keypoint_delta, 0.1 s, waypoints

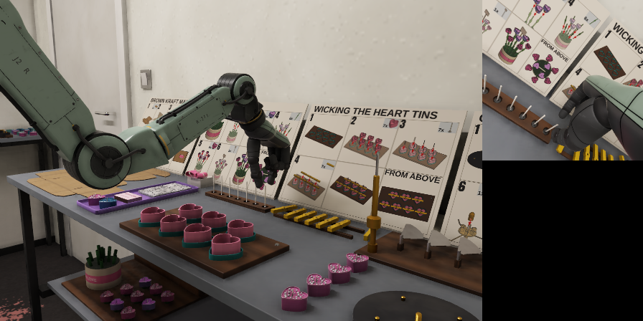R 61 247 1038, -1 100 -1, 72 1 70, 11, tips 19 35 149, 20 78 150, 8 52 89, -13 48 80. Base. Camera 329, 0 19 98, 100 0 0

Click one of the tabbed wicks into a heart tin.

R500510500505501505498500499t500500500i500500500m500500500r500500499 B500500500
